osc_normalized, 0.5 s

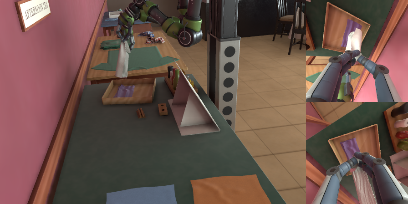R 433 -207 270, -6 3 -100, -92 38 6, 0, tips 0 -4 145, 12 2 146, -12 2 147. L 462 -47 378, 24 -15 -96, 97 13 22, 0, tips 0 6 145, 12 -2 147, -12 -4 149. Base. Camera 460 1632 743, -8 -90 -42, -99 12 -7

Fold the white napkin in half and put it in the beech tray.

[0.000, 0.000, 0.000, 0.000, 0.000, 0.000, 0.99, 0.000, 0.000, 0.000, 0.000, 0.000, 0.000, 0.000, 0.000, 0.000, 0.000, 0.000, 0.000, 0.000, 0.000, 0.000, 1.00, 0.000, 0.000, 0.000, 0.000, 0.000, 0.000, 0.000, 0.000, 0.000, 0.000, 0.000, 0.000]
